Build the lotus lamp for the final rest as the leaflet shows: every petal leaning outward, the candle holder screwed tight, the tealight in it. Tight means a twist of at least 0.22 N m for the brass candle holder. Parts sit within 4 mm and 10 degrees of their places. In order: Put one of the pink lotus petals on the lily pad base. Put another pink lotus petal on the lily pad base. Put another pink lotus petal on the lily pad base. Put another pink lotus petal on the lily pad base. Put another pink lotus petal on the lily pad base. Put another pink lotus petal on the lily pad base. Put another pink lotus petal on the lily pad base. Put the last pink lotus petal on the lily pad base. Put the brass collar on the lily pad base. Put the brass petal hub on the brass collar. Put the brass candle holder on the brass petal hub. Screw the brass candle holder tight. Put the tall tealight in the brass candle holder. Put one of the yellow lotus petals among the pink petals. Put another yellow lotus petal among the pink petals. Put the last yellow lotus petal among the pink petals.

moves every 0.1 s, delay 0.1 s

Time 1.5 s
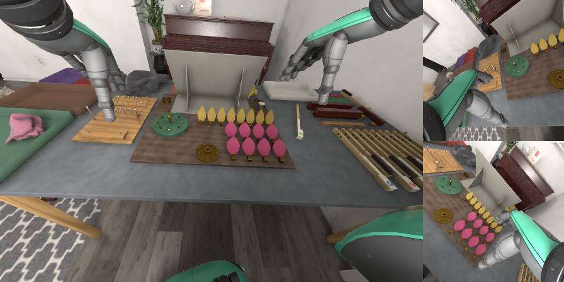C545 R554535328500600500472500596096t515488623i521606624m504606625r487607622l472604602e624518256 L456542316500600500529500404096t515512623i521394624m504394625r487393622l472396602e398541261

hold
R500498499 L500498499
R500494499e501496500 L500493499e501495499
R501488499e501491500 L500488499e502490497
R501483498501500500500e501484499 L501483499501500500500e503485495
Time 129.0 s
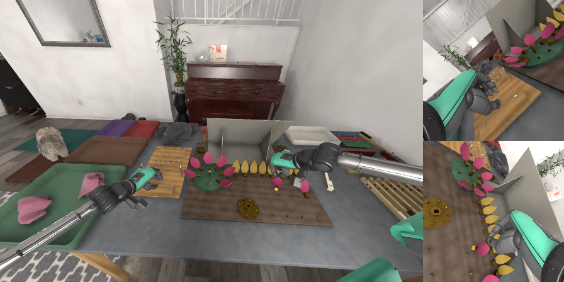C537 R569616346521597515441500581000t516539623i516554625m506543569r490541561l479540555e626542258 L445633349514591540468542415015t515469625i521438626m504438626r488438622l472435609e390582237

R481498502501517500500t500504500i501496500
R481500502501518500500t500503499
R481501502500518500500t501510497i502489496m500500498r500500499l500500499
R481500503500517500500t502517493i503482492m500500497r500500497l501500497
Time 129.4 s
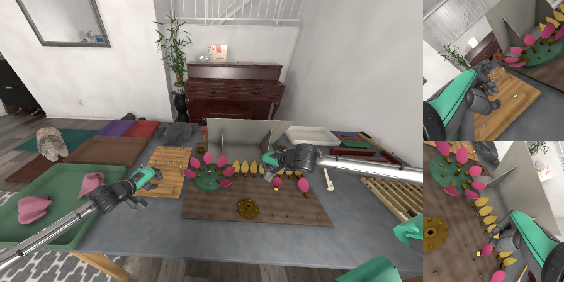C537 R561616347524597510464499593000t515540624i517553626m506544574r490540566l479539559e623544268 L445633349514591540468542415015t515469625i521438626m504438626r488438622l472435609e390582237

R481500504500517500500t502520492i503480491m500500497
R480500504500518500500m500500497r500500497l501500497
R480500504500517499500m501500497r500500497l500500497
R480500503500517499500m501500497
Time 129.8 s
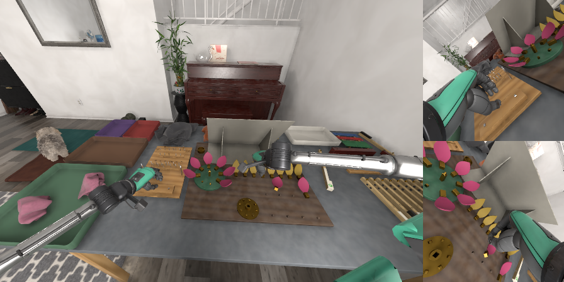C537 R551616349526597503492499600000t515542624i518551625m506544569r490540561l479539555e615546286 L445633349514591540468542415015t515469625i521438626m504438626r488438622l472435609e390582237

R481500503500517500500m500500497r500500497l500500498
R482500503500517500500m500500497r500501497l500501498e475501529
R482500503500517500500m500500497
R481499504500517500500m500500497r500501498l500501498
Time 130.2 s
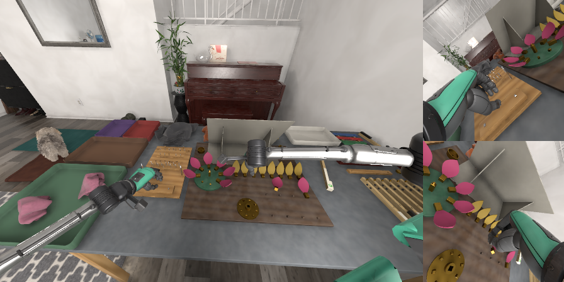C537 R543616350525597496518499598000t515542624i518551625m506544566r490541558l479540553e604547298 L445633349514591540468542415015t515469625i521438626m504438626r488438622l472435609e390582237

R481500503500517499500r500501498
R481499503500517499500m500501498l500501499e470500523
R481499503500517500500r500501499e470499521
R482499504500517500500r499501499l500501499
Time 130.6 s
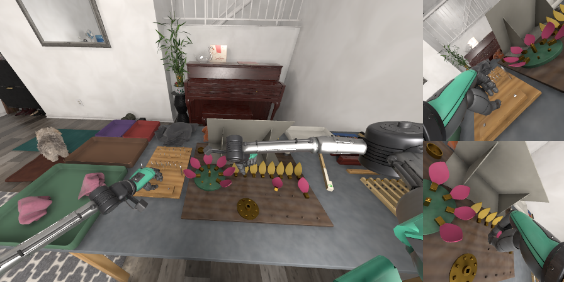C537 R535616351524597490543499590000t515542624i518551625m506545563r490542556l478541551e592548308 L445633349514591540468542415015t515469625i521438626m504438626r488438622l472435609e390582237

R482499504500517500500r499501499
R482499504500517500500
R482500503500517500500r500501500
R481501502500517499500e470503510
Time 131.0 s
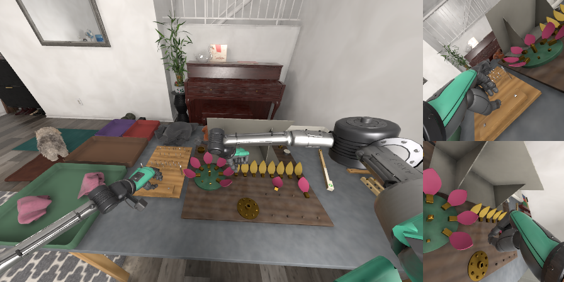C537 R528616352521597484563499578000t515542624i518551625m506545563r490542556l478542550e583550313 L445633349514591540468542415015t515469625i521438626m504438626r488438622l472435609e390581237

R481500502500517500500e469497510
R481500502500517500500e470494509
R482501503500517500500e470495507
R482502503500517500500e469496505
